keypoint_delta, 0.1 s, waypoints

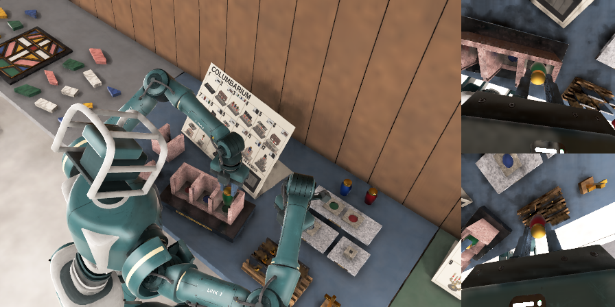R 207 1101 672, 0 100 -1, 55 0 -84, 28. L 41 1168 864, 0 100 0, 86 0 -51, 28. Base. Camera 1308, 3 75 66, 100 -4 0

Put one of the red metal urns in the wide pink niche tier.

R500499499504501495497501506 L499525500495501503506501497 B500500500
